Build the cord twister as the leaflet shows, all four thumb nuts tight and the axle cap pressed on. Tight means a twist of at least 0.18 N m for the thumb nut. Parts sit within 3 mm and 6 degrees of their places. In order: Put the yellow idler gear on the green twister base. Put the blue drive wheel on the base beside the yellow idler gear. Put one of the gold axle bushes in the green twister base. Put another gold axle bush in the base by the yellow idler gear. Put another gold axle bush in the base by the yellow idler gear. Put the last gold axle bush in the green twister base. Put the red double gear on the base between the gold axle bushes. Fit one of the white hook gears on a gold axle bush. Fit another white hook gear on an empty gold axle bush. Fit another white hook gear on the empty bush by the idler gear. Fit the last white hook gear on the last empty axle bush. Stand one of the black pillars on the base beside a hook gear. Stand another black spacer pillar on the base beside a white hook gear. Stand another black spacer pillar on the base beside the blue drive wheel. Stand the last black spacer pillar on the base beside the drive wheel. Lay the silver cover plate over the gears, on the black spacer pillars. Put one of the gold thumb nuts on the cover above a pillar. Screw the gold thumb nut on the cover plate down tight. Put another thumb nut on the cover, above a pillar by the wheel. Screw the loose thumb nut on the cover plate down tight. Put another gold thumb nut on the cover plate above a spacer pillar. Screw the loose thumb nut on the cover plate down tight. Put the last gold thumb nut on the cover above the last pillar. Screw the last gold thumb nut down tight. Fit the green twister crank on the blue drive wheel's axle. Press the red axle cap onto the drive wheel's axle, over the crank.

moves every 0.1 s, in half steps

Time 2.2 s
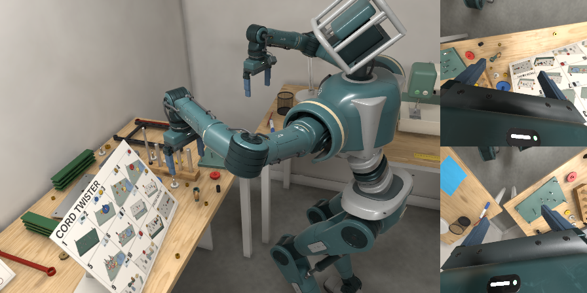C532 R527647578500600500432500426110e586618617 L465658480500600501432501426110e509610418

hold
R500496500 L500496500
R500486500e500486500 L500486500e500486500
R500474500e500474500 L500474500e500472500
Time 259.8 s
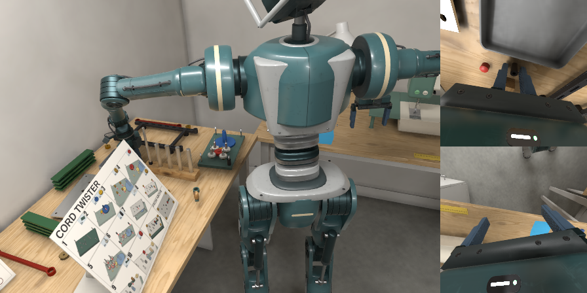C532 R628679553500600500400500497110e682599505 L402710554518598495522501598024e415606505

hold
L500500500500500500497
hold
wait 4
L500500500500500500497
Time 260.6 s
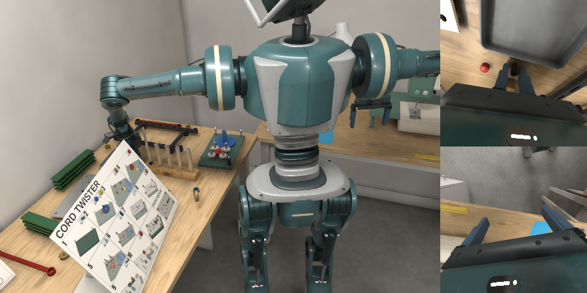C532 R628679553500600500400500497110e682599505 L403710554518598495522501598018e415606505

hold
L500500500500500500497
hold
L500500500500500500497
hold
L500500500500500500497
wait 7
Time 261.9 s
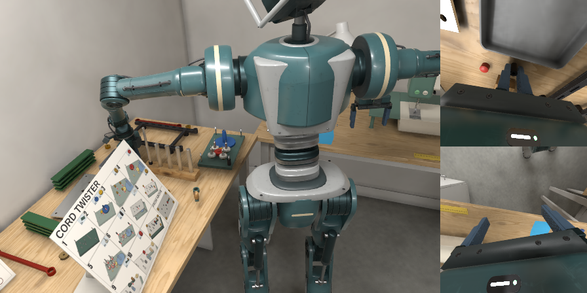C532 R628679553500600500400500497110e682599505 L403710554518598495522501598014e415606505

L500494500
L499484501
L497474500
L497464500
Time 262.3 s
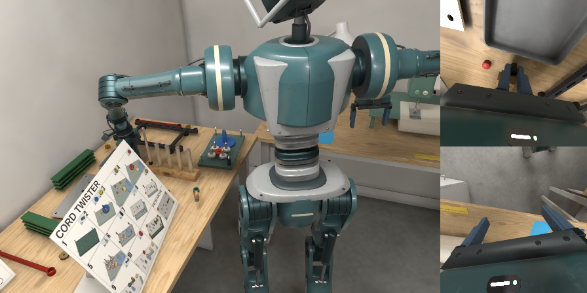C532 R628679553500600500400500497110e682599505 L402705553518598495522501598014e414604503

L495450507
L495442515
L498442537
L502446555
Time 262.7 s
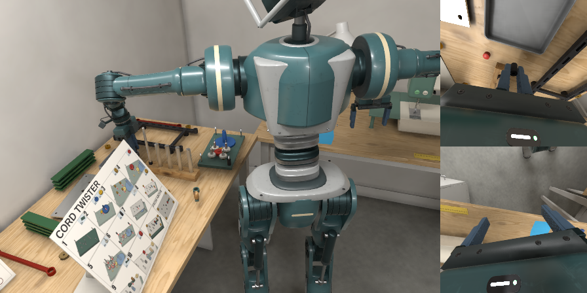C532 R628679553500600500400500497110e682599505 L402693559518598495522501598014e413601500

L508462571e507500546
L514480580
L516486586
L522490577
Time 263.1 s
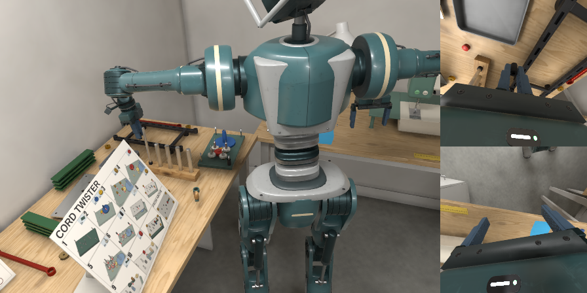C532 R628679553500600500400500497110e682599505 L405688577518598495522501598014e416603513

L544490554
L568494524
L578498493
L579500474
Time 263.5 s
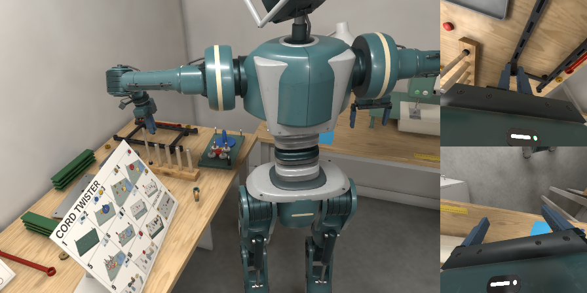C532 R628679553500600500400500497110e682599505 L419687580517598495522501598014e417603516

L578500464
L577498462501500499500
L579498462
L581498461
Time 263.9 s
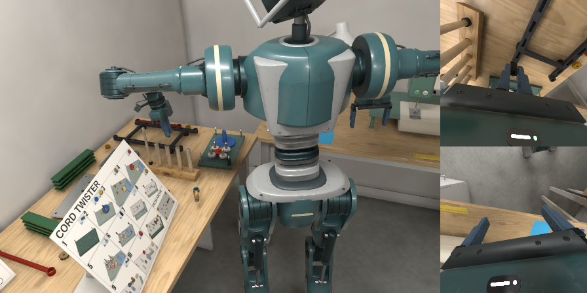C532 R628679553500600500400500497110e682599505 L437687572517598496522500598014e415601508

L579500462e496492490
L575502466
L569500469
L561500469
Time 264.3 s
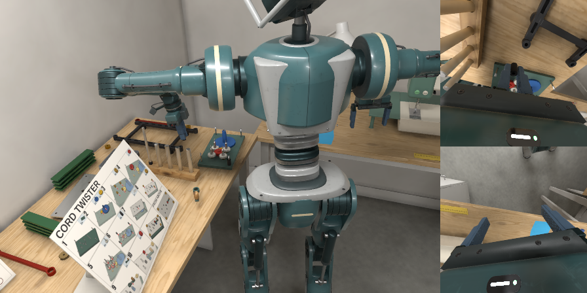C532 R628679553500600500400500497110e682599505 L453687564518598496522500598014e414600506

L554502470
L549506468
L541510468
L534512469
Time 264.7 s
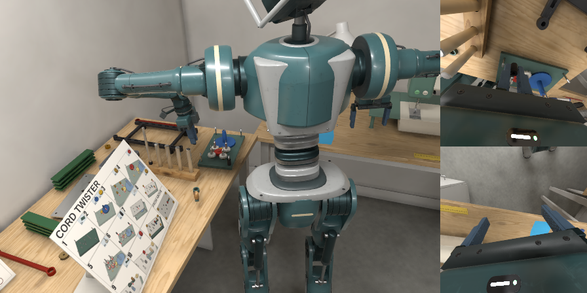C532 R628679553500600500400500497110e682599505 L463688557518598496522500598014e414601505

L525512471
L518512475
L512512481
L511510485
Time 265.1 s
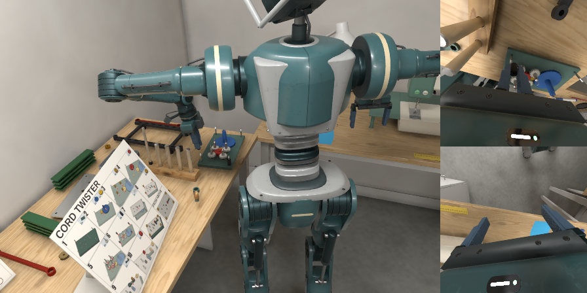C532 R628679553500600500400500497110e682599505 L467691552518598496522500598014e414601505

L506506489
L505504490
hold
hold
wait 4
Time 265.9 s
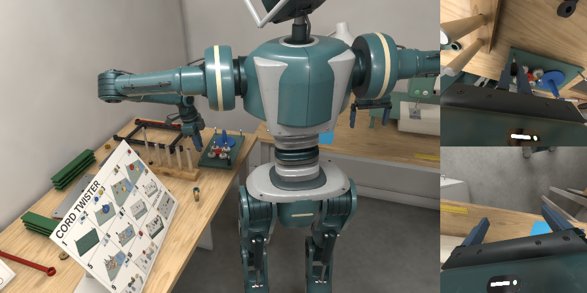C532 R628679553500600500400500497110e682599505 L468692550518598496522500598014e414602504

hold
L500504500
L501508499
L501510499
L500510500
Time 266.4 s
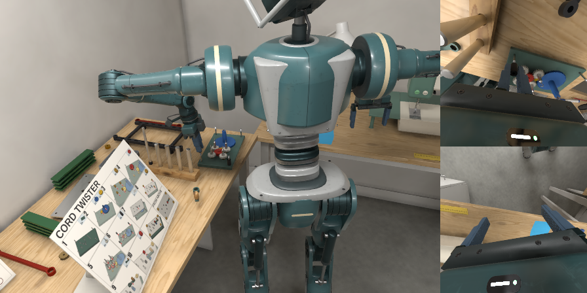C532 R628679553500600500400500497110e682599505 L468693550518598496522500598014e414602505

L500508500
L500506500
L499506501
L500508500
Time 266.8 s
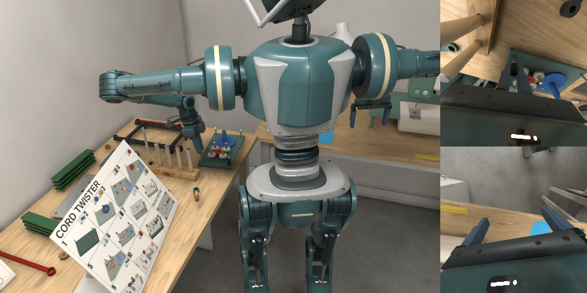C532 R628679553500600500400500497110e682599505 L468694550518598495522500598014e414602506

L500512500
L499498501
hold
hold
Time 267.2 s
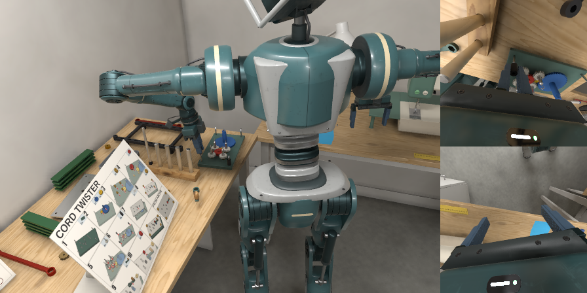C532 R628679553500600500400500497110e682599505 L468695550518598495522500598014e414603506

hold
L500500500
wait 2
L500502500
L500504500
L500506500
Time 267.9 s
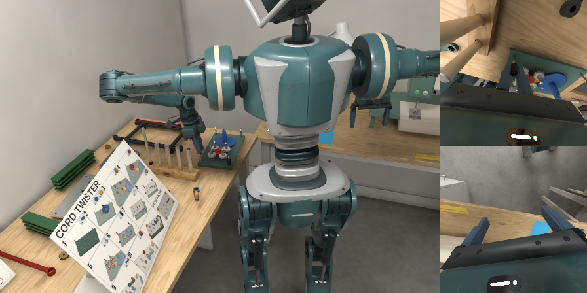C532 R628679553500600500400500497110e682599505 L468695550518598496522500598014e414603506

L500508500
L500508500
L500508500
L500508500
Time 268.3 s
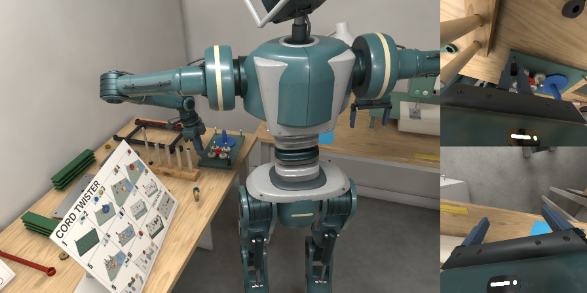C532 R628679553500600500400500497110e682599505 L468697550518598495522501598014e415603506

L501510501
L500512500
L499512501
L500512500
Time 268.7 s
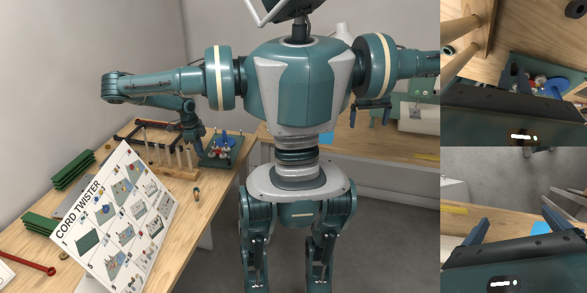C532 R628679553500600500400500497110e682599505 L468699550518598495522501598014e415604508

L500510500
L500510500
L500510500
L500510500
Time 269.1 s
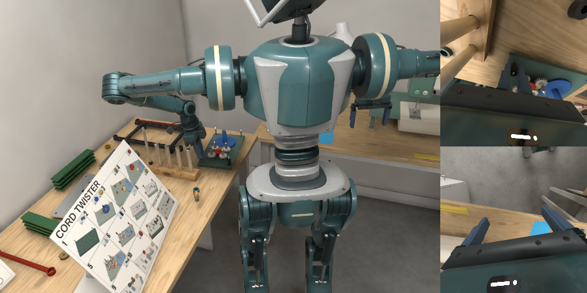C532 R628679553500600500400500497110e682599505 L468701550518598496522500598014e415605509

L500510500
L500510500
L500510500
L501510501
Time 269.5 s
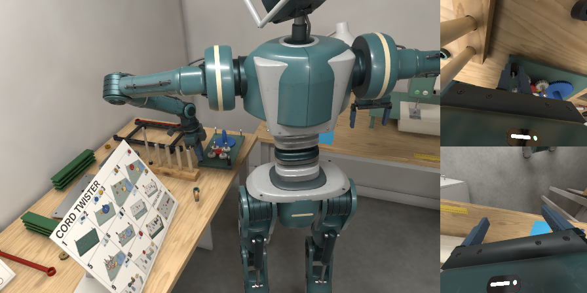C532 R628679553500600500400500497110e682599505 L468704550518598496522500598014e416606510

L500510500
L499510501
L499510501
hold
L500500500
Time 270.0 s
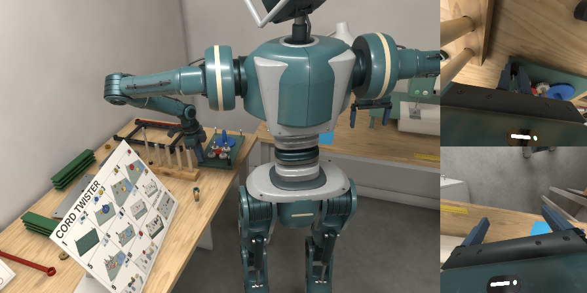C532 R628679553500600500400500497110e682599505 L468705550518598495522501598014e416606510

hold
hold
hold
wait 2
L500500500500500500510
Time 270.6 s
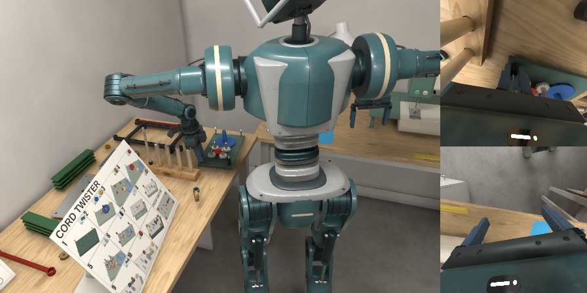C532 R628679553500600500400500497110e682599505 L468705550518598495522501598014e416606510

hold
hold
hold
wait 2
L500494500
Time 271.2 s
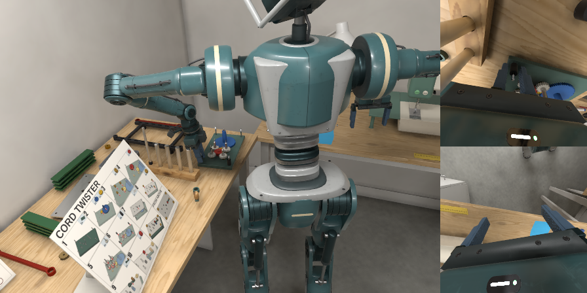C532 R628679553500600500400500497110e682599505 L468705550518598495522501598024e416606510

L499484499
L497472500
L497462500
L494448505
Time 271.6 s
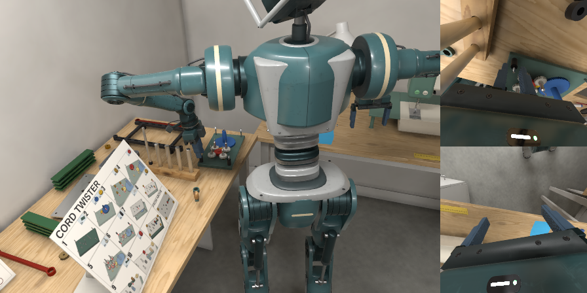C532 R628679553500600500400500497110e682599505 L467698550518598496522500598024e415604507

L487440512
L469444526500500503500
L452452539501500504500
L440470550501500504500
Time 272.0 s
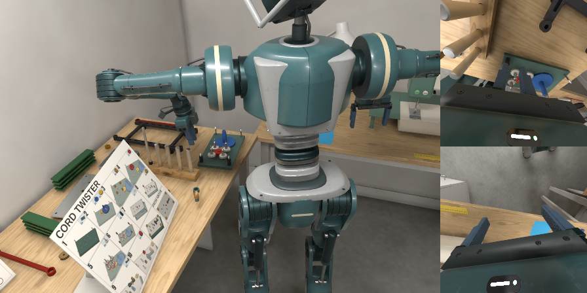C532 R628679553500600500400500497110e682599505 L459686557516599496522500598024e414600502

L433484557500500506500
L431492561500498506500
L431496558501496504500
L429498549501492504500
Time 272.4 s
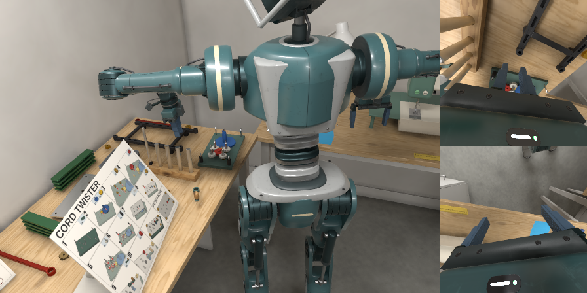C532 R628679553500600500400500497110e682599505 L444685570513599497520501598024e414601506

L422498545503486506500
L420498541501480507500
L424500535500472506500
L424502529501468504500e502496514
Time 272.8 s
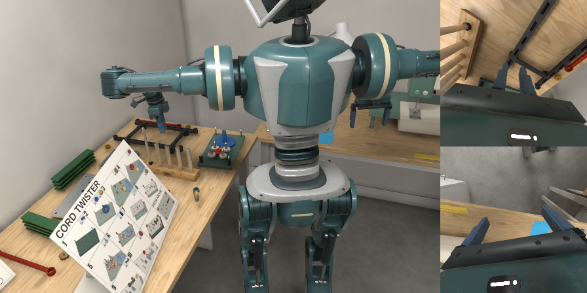C532 R628679553500600500400500497110e682599505 L427684578509600499502501600024e415601509

L428502525501466504500
L428500522500464506500
L427500515500466506500
L432498508500466506500
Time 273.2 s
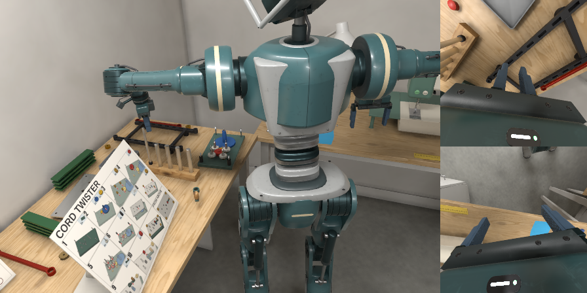C532 R628679553500600500400500497110e682599505 L411684582506600501476501597024e416601513

L439498502500466506500
L445498491498466507500
L451498477497464506500
L456498464497464506500
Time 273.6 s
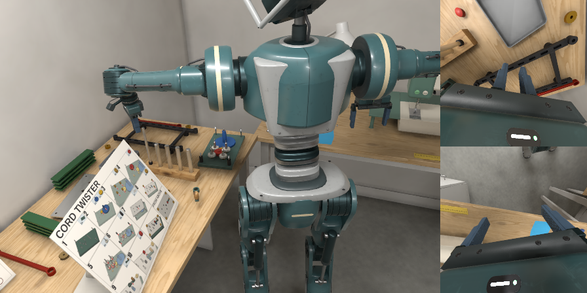C532 R628679553500600500400500497110e682599505 L399684579502600500450501587024e416602512

L459500456497466506500
L464500449495466507500
L466498445495466507500
L467496441494466505500
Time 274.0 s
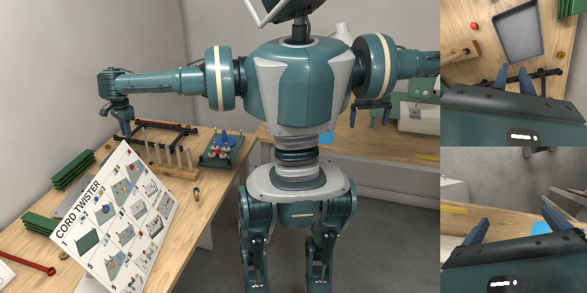C532 R628679553500600500400500497110e682599505 L391684568497600497429500571024e414600505

L470496441496466504500
L470496444496466504500
L470496446493466504500
L470498446493466504500
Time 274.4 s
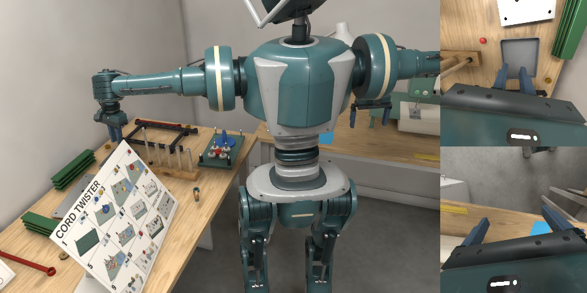C532 R628679553500600500400500497110e682599505 L385683556496600492413500550024e413599497

L468498445493466504500
L468496445494466503500
L471496445493466501500
L471496442493466501500
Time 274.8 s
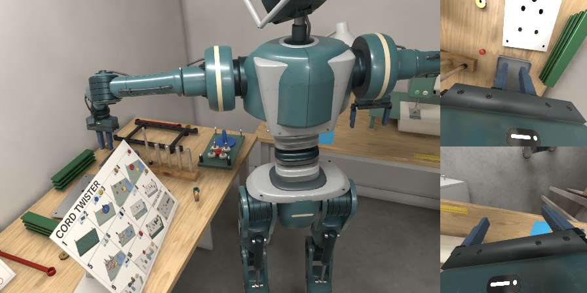C532 R628679553500600500400500497110e682599505 L378682544497599486403501525024e413598492

L473498441493466501500
L476500438493466501500
L479502433490466501500
L488508424489468500500
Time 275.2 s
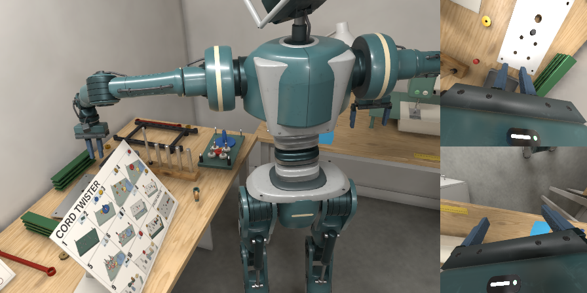C532 R628679553500600500400500497110e682599505 L373682529501598479400501499024e413596488

L498512418490470501500
Re500498500 L511514417492474500500e505492458
L521516416490478498500e508492455
L528520418490482498500e507490458
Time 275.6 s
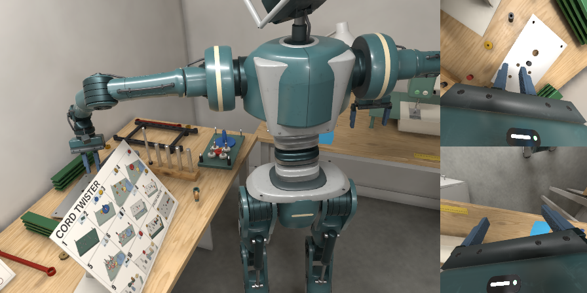C532 R628679553500600500400500497110e682599505 L376686511506596472402500480024e414594479

L528522418490484498500e507488461
L527522423492486497500
L526522430492486497500
L525524439494488497500
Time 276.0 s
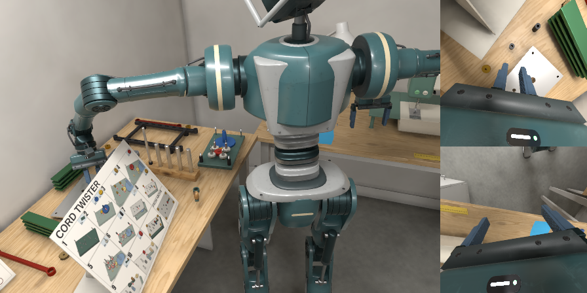C532 R628679553500600500400500497110e682598506 L382691494511594467405500470024e415592472

L524526446496492498500
L522528458496496498500
L518528470497496500500
L516526479
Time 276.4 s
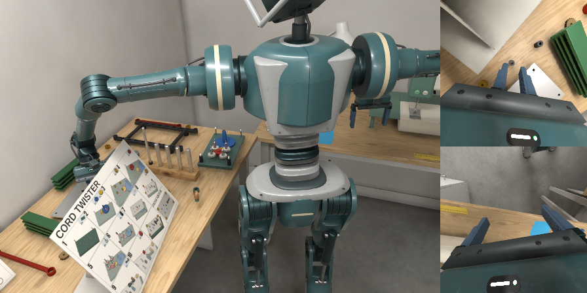C532 R628679553500600500400500497110e682598506 L386697486512593466406500466024e416591470

L516522485
L510516491
L506510495
L503504497
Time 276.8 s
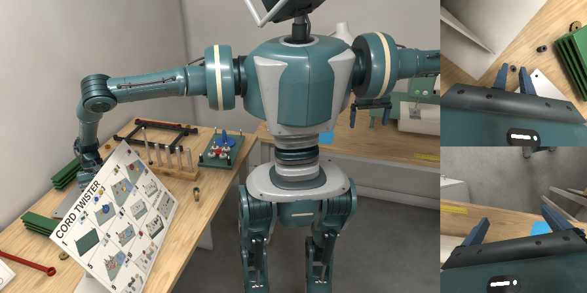C532 R628679553500600500400500497110e682598506 L388700484512593466406500466024e416591471

hold
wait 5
L500502500
L500506500
L500508500
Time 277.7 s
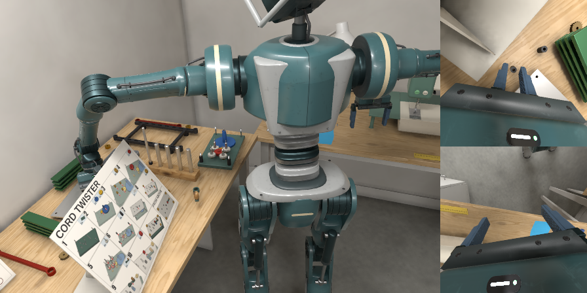C532 R628679553500600500400500497110e682598506 L388701484512593466406500466024e416592471

L499510501
L499512501
L497512500
L497510500
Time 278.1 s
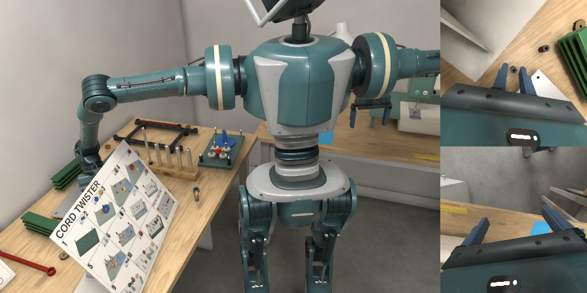C532 R628679553500600500400500497110e682598506 L388703484512593466406500466024e415593473

L499510501
L500512500
L499512501
L499510501
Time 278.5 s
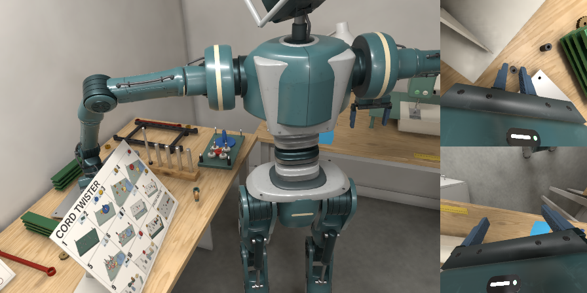C532 R628679553500600500400500497110e682598506 L388706484513593466406500466024e414594476

L497510500
L499512499
L500512500500500497500e495504521
L499510501e495502521
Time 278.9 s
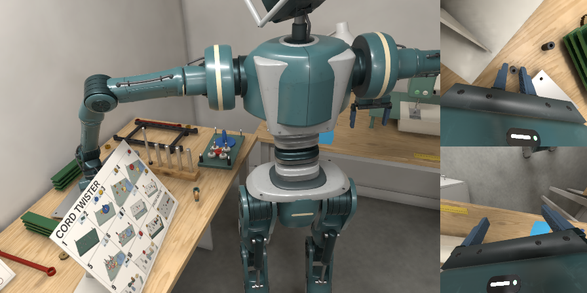C532 R628679553500600500400500497110e682598506 L387708484513593466406501466024e414595479

L499508499500500500500e497502514
L500506500e497500508
hold
hold
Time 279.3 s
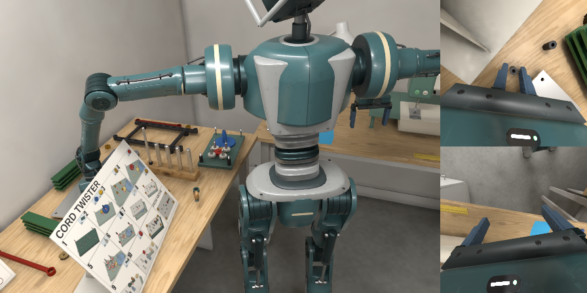C532 R628679553500600500400500497110e682598506 L387710484513593466406501466024e413595482

hold
L500500500500500500497
hold
L500500500500500500497
